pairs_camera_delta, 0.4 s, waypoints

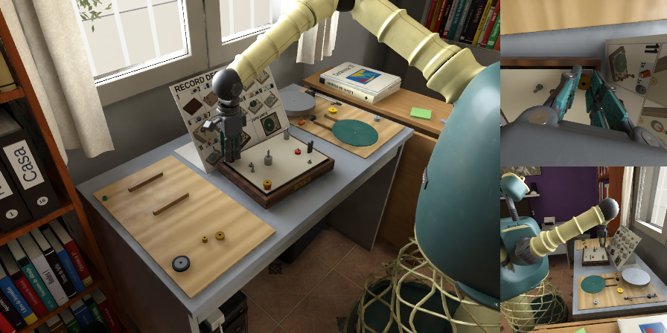R -61 -44 1125, 1 79 61, -39 -56 73, 20. Base. Camera 734, -1 -79 -61

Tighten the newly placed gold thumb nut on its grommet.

position x=+0 y=+0 z=+0 rotation rx=+0.4 ry=+38.5 rz=+29.0 grip=-20 | base forward=+0 left=+0 turn_left=+0.0
